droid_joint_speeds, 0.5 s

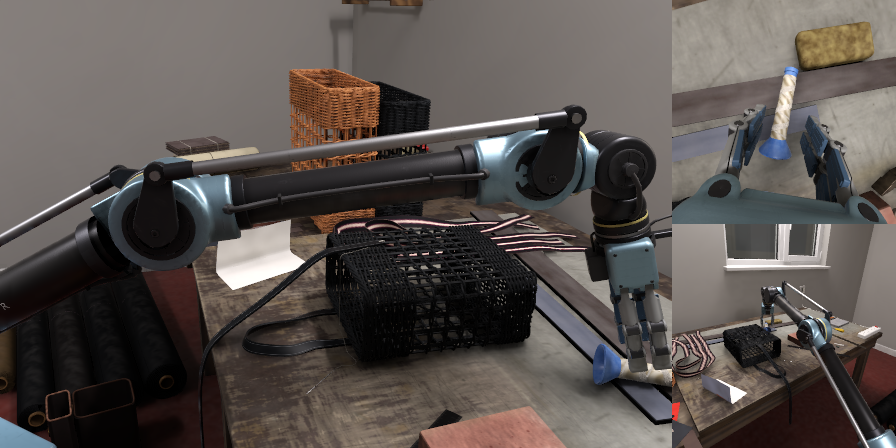R joints -30 61 81 -6 72 19, 1179 506 73, 31 7 -95, 22 -98 0, 60. Camera 1115 -279 496, -42 83 -36, 89 45 1

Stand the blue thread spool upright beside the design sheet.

[0.01, 0.08, 0.06, 0.00, 0.00, -0.01, 0.50]
